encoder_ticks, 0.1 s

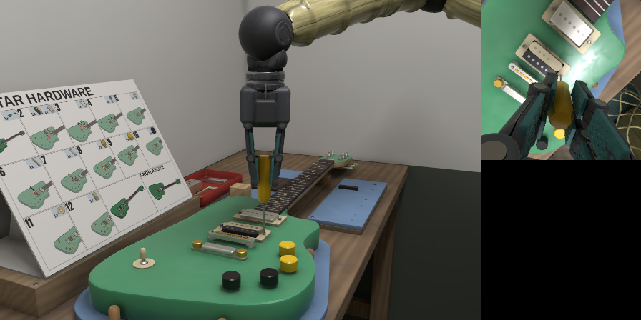R joints 122 44 60 112 -72 -76 -47, 684 -174 165, 0 0 -100, -96 -29 0, 20. Torso joints 637. Base. Camera 469 568 379, 32 -92 -24, -94 -33 0
3431,2547,2728,3322,1231,1185,1510,20,637,0,0,2048

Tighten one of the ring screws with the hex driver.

3454,2535,2698,3323,1245,1206,1807,0,636,0,0,2048
